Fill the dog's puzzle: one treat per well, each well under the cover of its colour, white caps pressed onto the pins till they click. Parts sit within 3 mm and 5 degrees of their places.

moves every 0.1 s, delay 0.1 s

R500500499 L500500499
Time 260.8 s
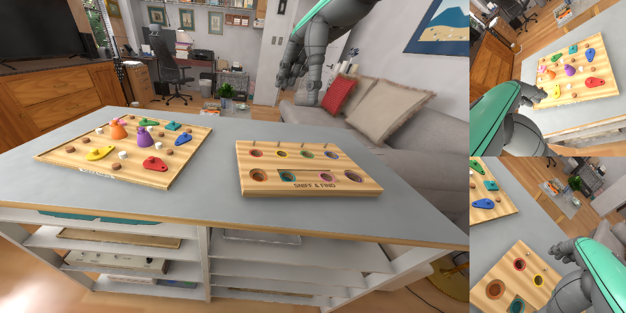C536 R529517330501600499479501598096t515488623i521606624m504606625r487607622l472604602e603511276 L430500284500600500522500402096t515512623i521394624m504394625r487393622l472396602e384503215 E487516

R500500499 L500500499 B501501501
B505505503
B510511506
B514517510
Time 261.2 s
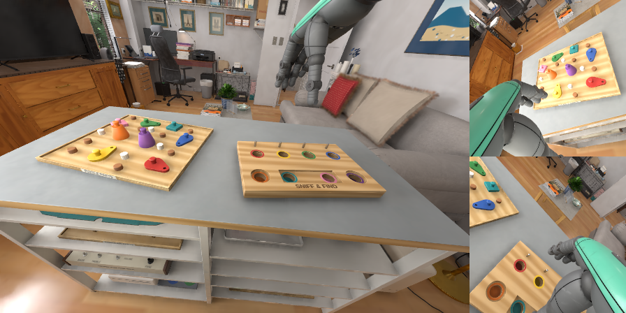C536 R529517330501600499479501598096t515488623i521606624m504606625r487607622l472604602e603511276 L430500284500600500522500402096t515512623i521394624m504394625r487393622l472396602e384503216 E487516

B518521513
B523526516
B527530519
B530534521
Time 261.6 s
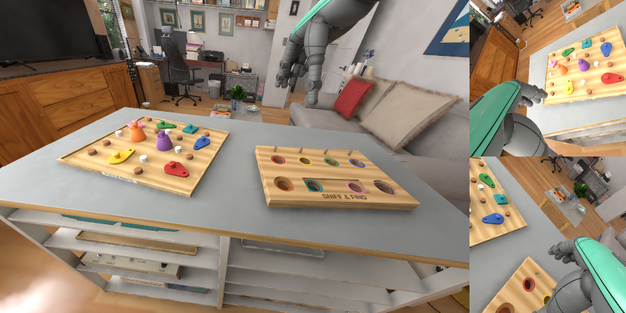C536 R529517330501600499479501598096t515488623i521606624m504606625r487607622l472604602e605511274 L430500284500600500522500402096t515512623i521394624m504394625r487393622l472396602e386503216 E487516

B532537522
B534540524
B536542526
B537543526
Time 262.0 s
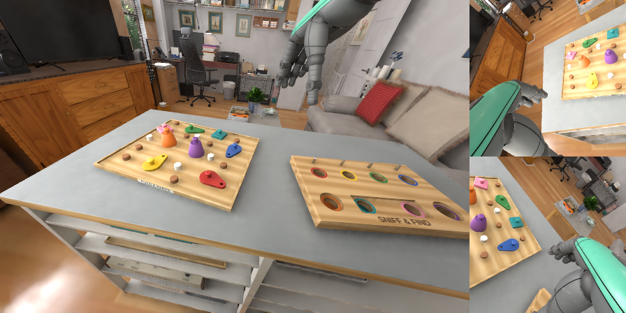C536 R529517330501600499479501598096t515488623i521606624m504606625r487607622l472604602e603511276 L430500284500600499522499402096t515512623i521394624m504394625r487393622l472396602e384503215 E487516

B537543526
B537543526
B536541525
B534539523
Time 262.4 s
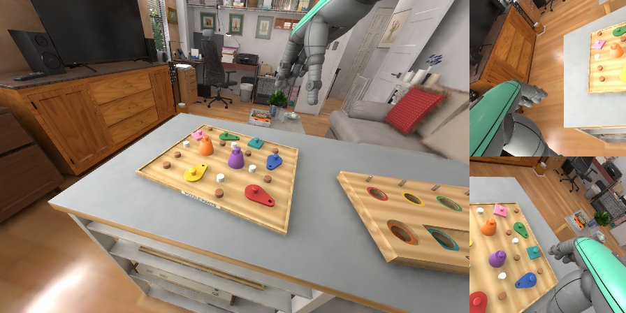C536 R529517330501600499479501598096t515488623i521606624m504606625r487607622l472604602e606510273 L430500284500600499522499402096t515512623i521394624m504394625r487393622l472396602e387503215 E487516

B531536522
B529533520
B525529518
L502500498 B521525515
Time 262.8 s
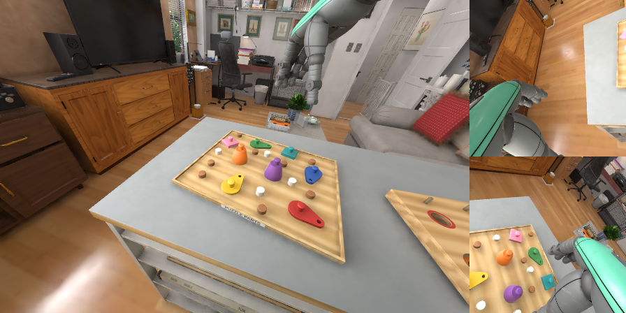C536 R529517330501600499479501598096t515488623i521606624m504606625r487607622l472604602e606510274 L430500284500600499522499402096t515512623i521394624m504394625r487393622l472396602e386503215 E487516

B517520512
B513514509
B508509505
hold
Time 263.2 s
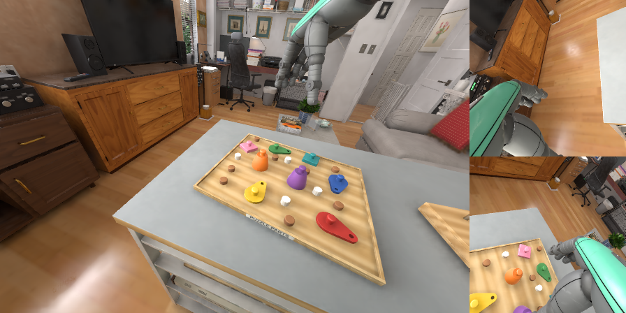C536 R529517330501600499479501598096t515488623i521606624m504606625r487607622l472604602e604510275 L430500284500600499522499402096t515512623i521394624m504394625r487393622l472396602e385503215 E487516

hold
R502500497
hold
hold
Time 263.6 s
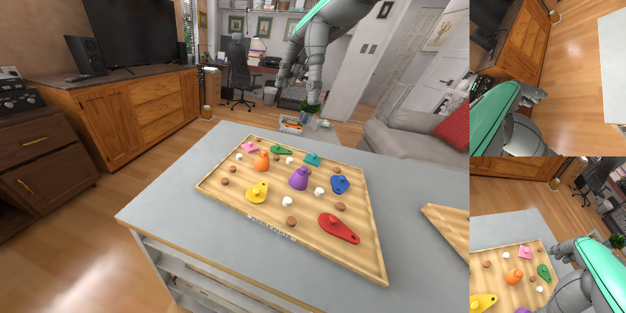C536 R529517330501600499479501598096t515488623i521606624m504606625r487607622l472604602e603511276 L430500284500600500522500402096t515512623i521394624m504394625r487393622l472396602e384503216 E487516

hold
hold
hold
R501496497 L501496497e500502510
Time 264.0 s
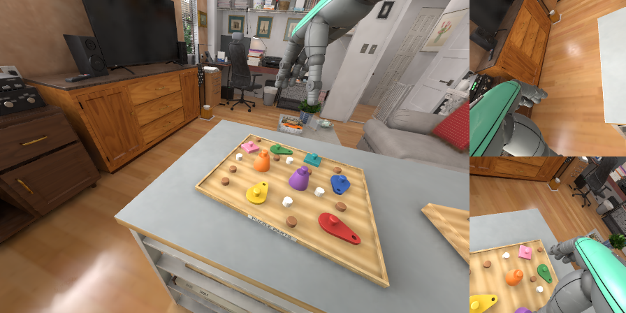C536 R529517330501600499479501598096t515488623i521606624m504606625r487607622l472604602e603511276 L430500284500600499522499402096t515512623i521394624m504394625r487393622l472396602e384503216 E487516

R501487496501500500500e493499508 L501488496501500500500e501501519
R501477496e490495509 L501479495e503496523
R501474497e489490507 L501474496e506493524
R501476498e489487505 L501476498e507492521
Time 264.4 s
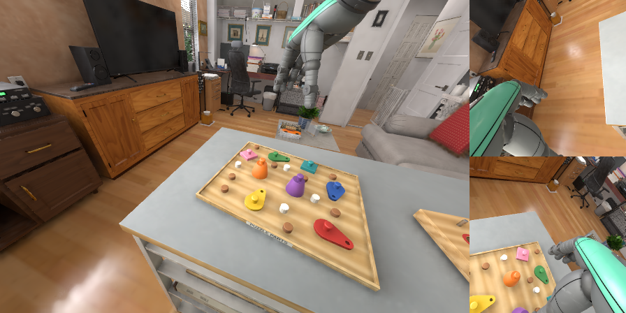C535 R528517331501600500478500598096t515488623i521606624m504606625r487607622l472604602e601515280 L429500285500600500522501402096t515512623i521394624m504394625r487393622l472396602e384508223 E487516

R500482500e490489504 L500481501e506490514
R499486502e493488502 L500486502e503487504
R499494501499500500500e495492501 L500494502499500500500e501489499
R500501500e496499502 L500500501
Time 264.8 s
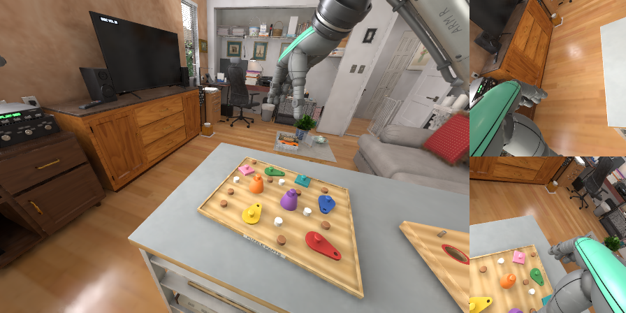C531 R526521338501600500478500598096t515488623i521606624m504606625r487607622l472604602e597522287 L428505292500600500523500403096t515512623i521394624m504394625r487393622l472396602e385517233 E487516

hold
hold
hold
R500499498
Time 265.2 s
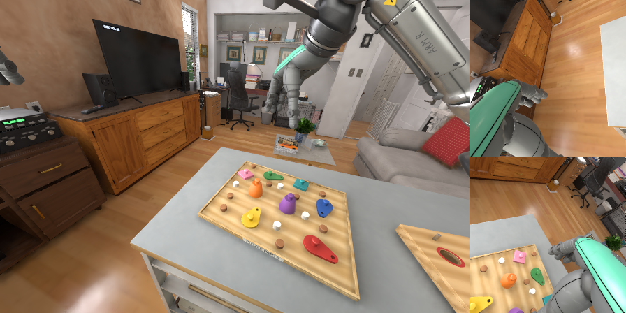C530 R526524340501600499478501598096t515488623i521606624m504606625r487607622l472604602e597524288 L427507293500600499523499403096t515512623i521394624m504394625r487393622l472396602e384517233 E487516

E492501
E468503
E434507
E401510
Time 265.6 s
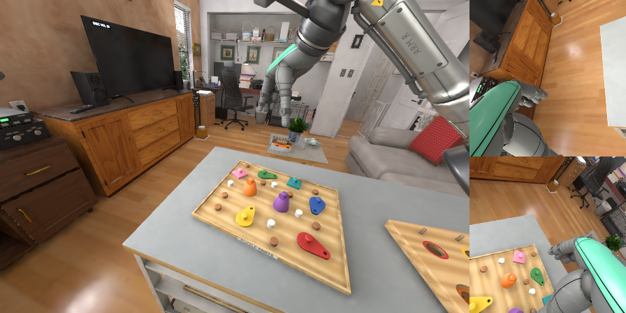C530 R522524341501600499475501597096t515488623i521606624m504606625r487607622l472604602e594524291 L425507291500600499526500403096t515512623i521394624m504394625r487393622l472396602e384517229 E485516

E381512
E377512
E393511
E425508
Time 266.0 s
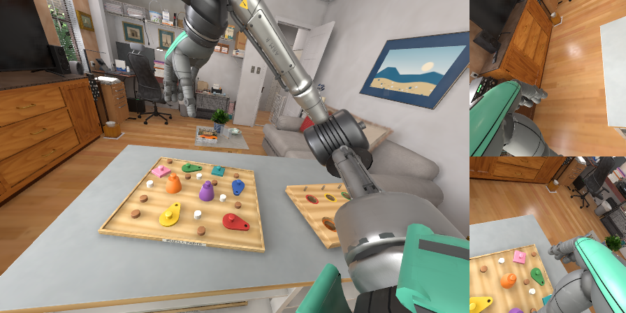C530 R472524340501600500436501577096t515488623i521606624m504606625r487607622l472604602e558524325 L405507254500600499564499423096t515512623i521394624m504394625r487393622l472396602e394517180 E460519

hold
hold
hold
hold
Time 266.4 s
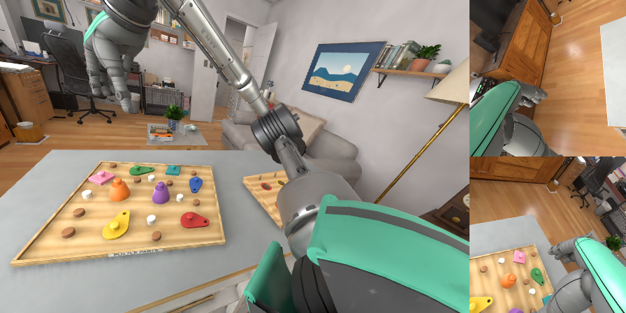C528 R444525329501600500419501558096t515488623i521606624m504606625r487607622l472604602e531525337 L401508229500600499582499442096t515512623i521394624m504394625r487393622l472396602e409518155 E445520

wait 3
Rm500498500
Ri498500500m500481499r500489501l500498501
Ri496500500m500456485r500458494l502476507
Ri495500500m502445462r502437467l506446496
Rm502459456r503449447l507439468
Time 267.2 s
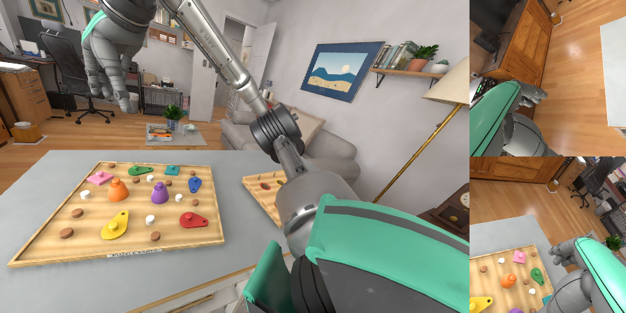C528 R444525329501600500418501558092t515488623i519606624m504584623r487590622l472598605e531525337 L401508228500600499582500443096t515512623i521394624m504394625r487393622l472396602e410518155 E445520

Ri498500500m502482469r502476457l505461455
Rl501489465
Rm500499494r500500496l500501484
Rm500500495r500500498l500501494
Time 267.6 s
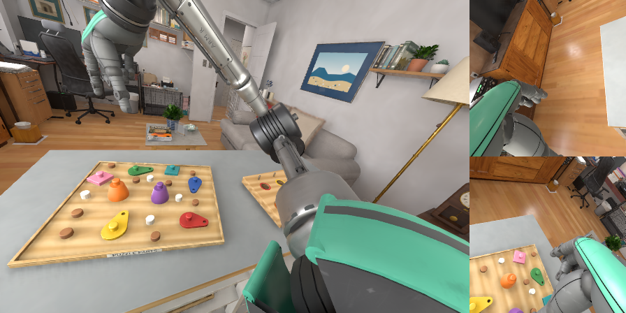C528 R444525329501600500418501558071t515488623i516605624m506544580r490539572l479538570e531525337 L401508228500600499582500443096t515512623i521394624m504394625r487393622l472396602e410518155 E445520

Rr500501495l501500497
R499501497499500501500
R497501494496500503500
R494502491492500504500
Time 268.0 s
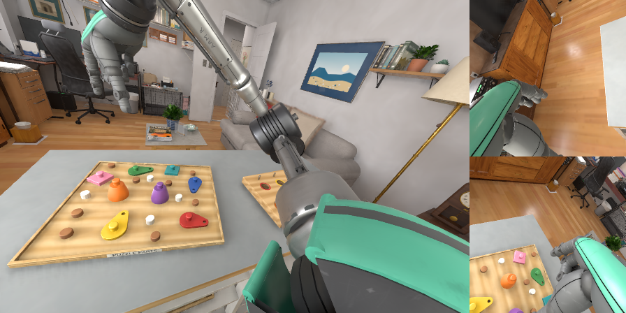C528 R443525329501600499419501558072t515488623i515605624m506544574r490540567l479539560e531525337 L401508228500600499582500443096t515512623i521394624m504394625r487393622l472396602e410518155 E445520

R491503488489500506500e496503500
R489503485486500508500e499506501
R487502481483501509500e498507501
R485501477478502510500e497508501
